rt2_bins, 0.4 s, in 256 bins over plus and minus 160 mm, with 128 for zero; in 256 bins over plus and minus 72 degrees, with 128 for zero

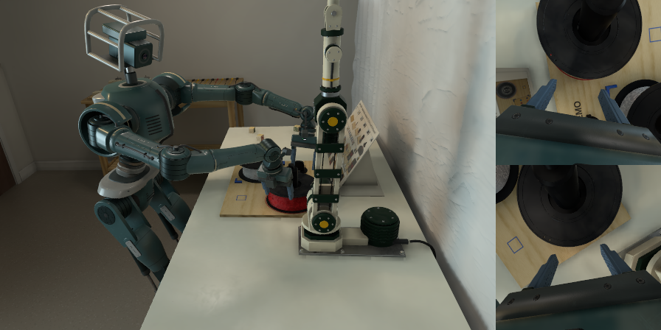R 575 -36 103, 5 33 -94, 99 -16 0, 80. L 617 202 103, -5 -34 -94, -98 17 -1, 79. Base. Camera 875 -1164 786, -31 85 -44, 95 31 -6

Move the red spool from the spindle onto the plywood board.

0 130 135 107 128 128 128 70 126 117 108 128 128 128 71 128 128 128
